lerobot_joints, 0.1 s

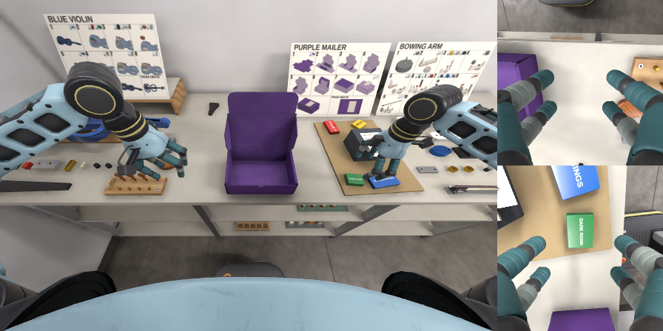R joints 68 79 -68 109 87 -92 -146, 427 -381 109, 0 0 -100, -99 10 0, 66, tips 18 -41 131, 19 41 131, -19 41 131, -19 -41 131. L joints 73 67 -60 129 97 -98 -29, 370 208 176, 0 -13 -99, 0 99 -13, 50, tips 19 33 131, 19 -33 131, -19 -33 131, -19 33 131. Torso joints 701. Base. Head 0 55. Camera 125 0 541, 57 0 -82, 0 -100 0
{"right_j1.pos": 68.4, "right_j2.pos": 79.4, "right_j3.pos": -67.9, "right_j4.pos": 108.7, "right_j5.pos": 86.5, "right_j6.pos": -92.1, "right_j7.pos": -145.6, "right_grip.pos": 59, "right_thumb_x.pos": 18.4, "right_thumb_y.pos": -40.9, "right_thumb_z.pos": 130.7, "right_index_x.pos": 18.6, "right_index_y.pos": 41.2, "right_index_z.pos": 130.9, "right_middle_x.pos": -18.6, "right_middle_y.pos": 41.2, "right_middle_z.pos": 130.8, "right_ring_x.pos": -18.6, "right_ring_y.pos": -41.1, "right_ring_z.pos": 130.7, "left_j1.pos": 73.1, "left_j2.pos": 67.3, "left_j3.pos": -60.5, "left_j4.pos": 128.8, "left_j5.pos": 97.4, "left_j6.pos": -98.1, "left_j7.pos": -28.8, "left_grip.pos": 45, "left_thumb_x.pos": 18.8, "left_thumb_y.pos": 33.3, "left_thumb_z.pos": 131.3, "left_index_x.pos": 18.6, "left_index_y.pos": -33.1, "left_index_z.pos": 130.9, "left_middle_x.pos": -18.6, "left_middle_y.pos": -33.3, "left_middle_z.pos": 130.8, "left_ring_x.pos": -18.6, "left_ring_y.pos": 32.7, "left_ring_z.pos": 131.1, "t1.pos": 701.4, "forward.pos": 0.0, "left.pos": 0.0, "turn_left.pos": 0.0, "pan.pos": 0.1, "tilt.pos": 55.0}

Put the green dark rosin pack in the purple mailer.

{"right_j1.pos": 64.0, "right_j2.pos": 78.9, "right_j3.pos": -70.5, "right_j4.pos": 107.8, "right_j5.pos": 83.4, "right_j6.pos": -85.8, "right_j7.pos": -145.8, "right_grip.pos": 59, "right_thumb_x.pos": 18.4, "right_thumb_y.pos": -41.1, "right_thumb_z.pos": 130.7, "right_index_x.pos": 18.6, "right_index_y.pos": 41.6, "right_index_z.pos": 130.9, "right_middle_x.pos": -18.6, "right_middle_y.pos": 41.6, "right_middle_z.pos": 130.8, "right_ring_x.pos": -18.6, "right_ring_y.pos": -41.5, "right_ring_z.pos": 130.7, "left_j1.pos": 73.1, "left_j2.pos": 67.2, "left_j3.pos": -60.5, "left_j4.pos": 128.8, "left_j5.pos": 97.4, "left_j6.pos": -98.1, "left_j7.pos": -28.8, "left_grip.pos": 45, "left_thumb_x.pos": 18.8, "left_thumb_y.pos": 33.2, "left_thumb_z.pos": 131.3, "left_index_x.pos": 18.6, "left_index_y.pos": -33.8, "left_index_z.pos": 131.6, "left_middle_x.pos": -18.6, "left_middle_y.pos": -32.8, "left_middle_z.pos": 131.2, "left_ring_x.pos": -18.6, "left_ring_y.pos": 33.0, "left_ring_z.pos": 131.1, "t1.pos": 701.4, "forward.pos": 0.0, "left.pos": 0.0, "turn_left.pos": 0.0, "pan.pos": 0.1, "tilt.pos": 54.9}
